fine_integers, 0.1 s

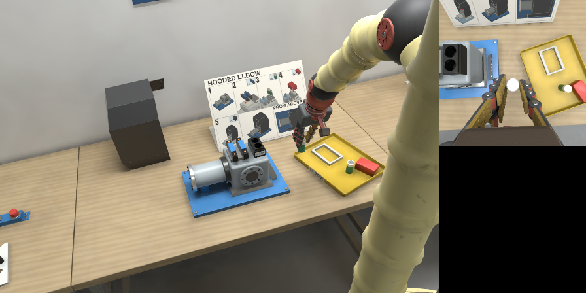R 732 179 202, 34 12 -93, 35 -94 0, 25. Base. Camera -212 300 969, 76 13 -64, 10 -99 -9
73194,17925,20208,-29799,-5323,-5527,2457,0,0,0

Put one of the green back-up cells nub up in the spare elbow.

74190,23336,22798,-29720,-5315,-5558,1556,11,0,2
